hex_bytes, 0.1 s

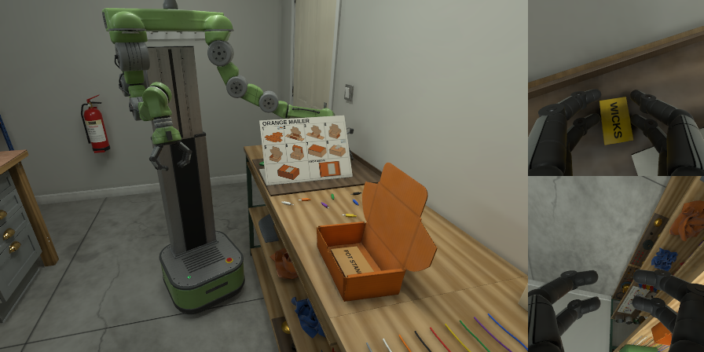R -327 405 949, 14 97 -22, 84 0 54, 39, tips 19 -28 131, 18 28 131, -18 28 131, -18 -28 130. L 442 571 1469, 50 86 -7, -15 0 -99, 37, tips 18 26 147, 18 -27 147, -18 -29 147, -18 29 146. Base. Camera 1464, -1 42 91, 100 2 0

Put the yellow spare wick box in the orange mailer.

800800800800800800AF5800800800800800800800800800800800800800800800800800800C868007EB80080081280080080E8008007F2800800800800
